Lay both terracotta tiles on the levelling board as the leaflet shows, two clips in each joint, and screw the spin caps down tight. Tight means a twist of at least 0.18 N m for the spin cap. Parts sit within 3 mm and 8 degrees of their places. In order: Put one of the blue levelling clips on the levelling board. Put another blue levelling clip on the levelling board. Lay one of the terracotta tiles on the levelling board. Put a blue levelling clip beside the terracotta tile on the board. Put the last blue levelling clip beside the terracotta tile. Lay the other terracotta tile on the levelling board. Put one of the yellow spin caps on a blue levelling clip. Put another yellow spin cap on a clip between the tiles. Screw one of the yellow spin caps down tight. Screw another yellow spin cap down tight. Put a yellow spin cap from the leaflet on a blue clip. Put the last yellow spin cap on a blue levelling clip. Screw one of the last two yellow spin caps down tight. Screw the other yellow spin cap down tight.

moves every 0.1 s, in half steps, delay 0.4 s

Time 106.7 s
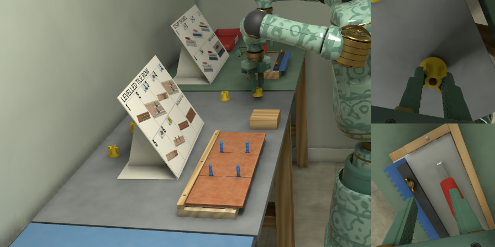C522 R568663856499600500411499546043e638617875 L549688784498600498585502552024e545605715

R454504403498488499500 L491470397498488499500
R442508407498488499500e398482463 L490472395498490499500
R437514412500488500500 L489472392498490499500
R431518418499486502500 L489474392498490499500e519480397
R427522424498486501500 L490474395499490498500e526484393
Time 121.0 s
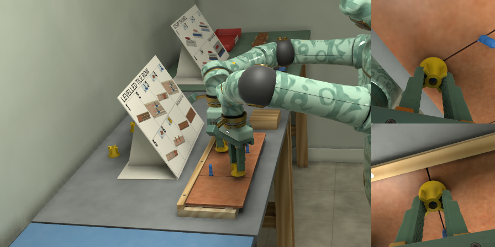C522 R506680652500600501536499593023e562627697 L515681610502600497460503591024e526600544

R501504498498598499500e503530497 L500504500501598498500
R501504498498598499500 L500504500501598498500
R501504498498598499500 L500504500500598500500
R501504498500598500500e501512498 L500504500502598501500e496530493
R501504498500598500500e500502500 L500506500500598500500
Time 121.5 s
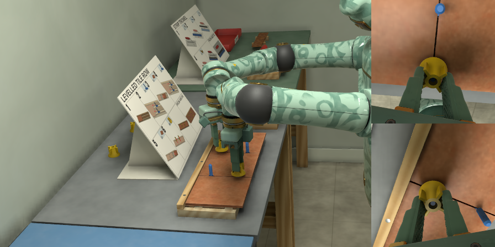C522 R506680652500600501592499539023e562631697 L515681610500600497538503592024e524608541

R501504498498590499500 L500506500500592500500
R501504498498558499500 L500504500500558500500
L500504500501522498500
hold
hold
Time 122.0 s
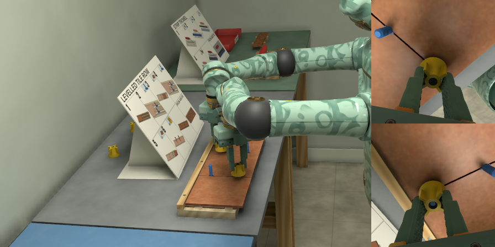C522 R506680652500600500584500445023e563635696 L516681610497600498598503520024e523616539

R501504498500500500518 L500504500500500500518
hold
hold
L501500498
R502496499498494499500 L502498499502494501500
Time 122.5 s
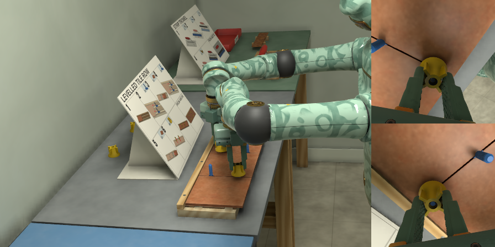C522 R506680652500600500573500432024e563636696 L516681610498600499600502503024e523619539

R502498499500458500500 L502498499500458500500
R502500501500418500500 L500498500500418500500
R500500500500398500500 L502498501499398502500
R500498500500394500500 L502498501499394502500e505462506
R502498501500394500500 L500498500500394500500
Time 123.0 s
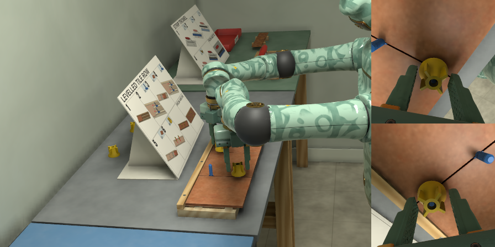C522 R506681652501600499577499436042e563636696 L515682610498600499600502508042e523619538

R502498501500394500500 L501500498500394500500
R502498501500394500500 L501500498500394500500
R500498500500394500500 L502498501500394500500e508462515
R500500500500394500500 L502498501500394500500
R500498500500394500500 L500498500500394500500
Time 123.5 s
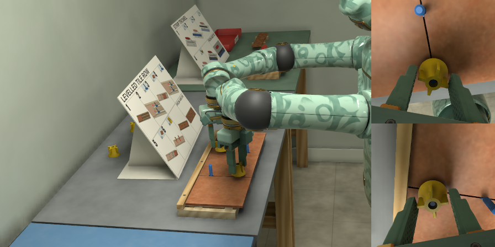C522 R506681652501600501597499524042e562631697 L515682610499600497552503585042e523611540

R501498498500394500500 L501500498500394500500e510466516
R502498499500396500500 L500498500500396500500
R502500501500396500500 L502498501500396500500
R502498501500394500500 L502498501500394500500e509476511
R501498498498394499500 L502498499500394500500e505488506
